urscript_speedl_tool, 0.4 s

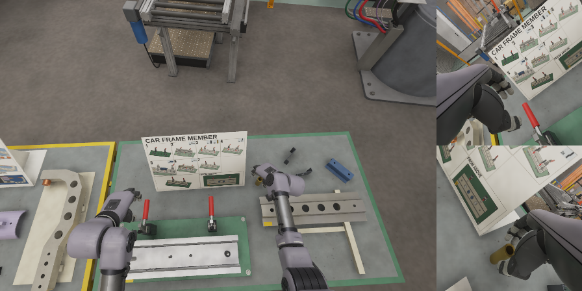R 189 919 276, 0 100 0, -55 0 84, 40, tips 15 19 124, 23 74 125, 5 74 125, -11 40 66, -27 38 59. L -281 723 119, 0 100 0, 0 0 -100, 44, tips 15 -17 124, 23 -76 125, 5 -76 125, -11 -40 66, -27 -37 59. Base. Head 0 64. Camera 985, 0 90 44, 100 0 0

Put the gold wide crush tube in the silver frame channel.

speedl(in_tool([-0.001, 0.000, 0.040, 0.00, 0.00, 0.00]), a=5) # right
rq_move(149) # right
set_thumb([0.000, 0.000, 0.000]) # right
set_index([0.000, 0.000, 0.000]) # right
set_middle([0.000, 0.000, 0.000]) # right
set_ring([0.000, 0.000, 0.000]) # right
set_little([0.000, 0.000, 0.000]) # right
speedl(in_tool([0.000, 0.000, 0.000, 0.00, 0.00, 0.00]), a=5) # left
rq_move(139) # left
set_thumb([0.000, 0.000, 0.000]) # left
set_index([0.000, 0.000, 0.000]) # left
set_middle([0.000, 0.000, 0.000]) # left
set_ring([0.000, 0.000, 0.000]) # left
set_little([0.000, 0.000, 0.000]) # left
set_base([0.000, 0.000, 0.000])
set_head([0.00, 0.00])
